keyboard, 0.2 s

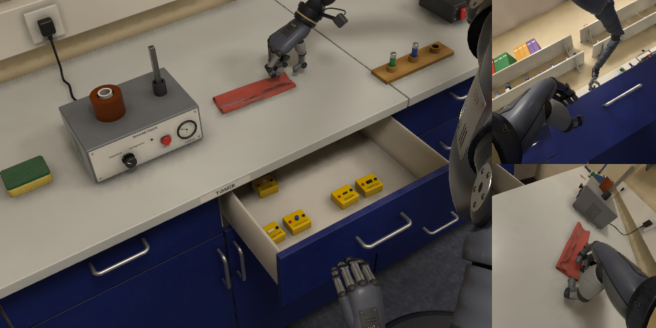R 39 897 1257, -5 100 -3, -88 -6 -46, 20, tips 17 22 106, 17 71 108, 6 43 74, -10 40 66, -21 39 60. L 143 979 708, -18 34 92, 6 94 -34, 32, tips 15 -23 124, 21 -70 125, 4 -70 125, -12 -70 122, -27 -72 109. Camera 1093, -5 69 72, 100 7 0

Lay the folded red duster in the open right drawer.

R> d1 f12 x1 L> x1
